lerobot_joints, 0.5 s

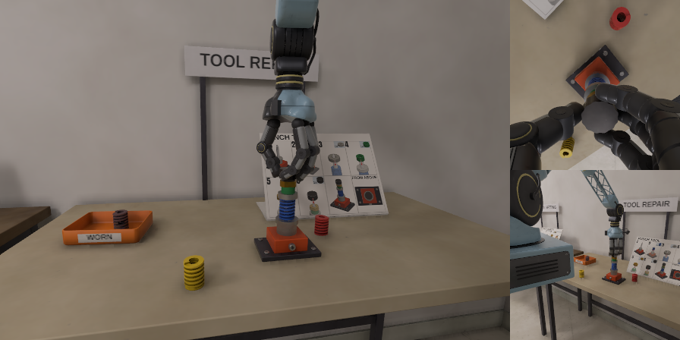R joints -47 52 -26 92 30 43 124, 693 365 1017, 0 0 -100, -45 -90 0, 36, tips 0 -25 175, 30 9 172, 0 34 179, -30 10 173. Torso joints 689. Camera 90 371 1124, 98 11 -18, 11 -99 1
{"j1.pos": -47.4, "j2.pos": 52.1, "j3.pos": -25.7, "j4.pos": 91.8, "j5.pos": 30.1, "j6.pos": 43.2, "j7.pos": 124.4, "grip.pos": 24, "thumb_x.pos": 0.0, "thumb_y.pos": -25.1, "thumb_z.pos": 174.5, "index_x.pos": 30.3, "index_y.pos": 8.8, "index_z.pos": 172.4, "middle_x.pos": 0.0, "middle_y.pos": 34.4, "middle_z.pos": 179.0, "ring_x.pos": -30.3, "ring_y.pos": 10.5, "ring_z.pos": 173.5, "t1.pos": 688.9}

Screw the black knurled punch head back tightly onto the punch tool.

{"j1.pos": -54.0, "j2.pos": 55.0, "j3.pos": -36.1, "j4.pos": 92.4, "j5.pos": 41.6, "j6.pos": 46.7, "j7.pos": 164.3, "grip.pos": 14, "thumb_x.pos": 0.0, "thumb_y.pos": -0.2, "thumb_z.pos": 164.5, "index_x.pos": 30.3, "index_y.pos": 12.0, "index_z.pos": 174.2, "middle_x.pos": 0.0, "middle_y.pos": 4.1, "middle_z.pos": 170.3, "ring_x.pos": -30.3, "ring_y.pos": 8.4, "ring_z.pos": 173.4, "t1.pos": 689.0}
